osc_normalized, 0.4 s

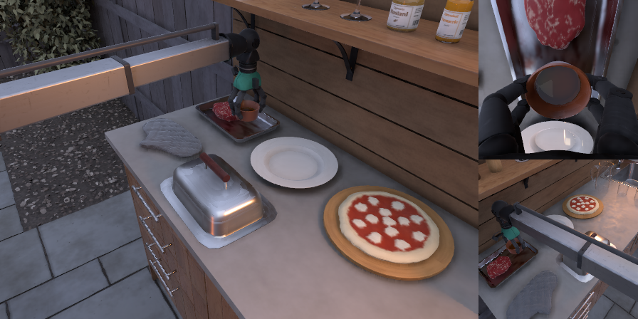R 721 817 77, 0 0 -100, 71 71 0, 73, tips 19 -44 146, 18 45 147, -18 42 146, -18 -42 146. Camera 871 -267 656, -13 80 -59, 99 16 0

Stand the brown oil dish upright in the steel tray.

[-0.004, 0.005, 0.000, 0.000, 0.000, 0.000, 0.08, 0.000, 0.000, 0.000, 0.000, 0.000, 0.000, 0.000, 0.000, 0.000, 0.000, 0.000, 0.000]
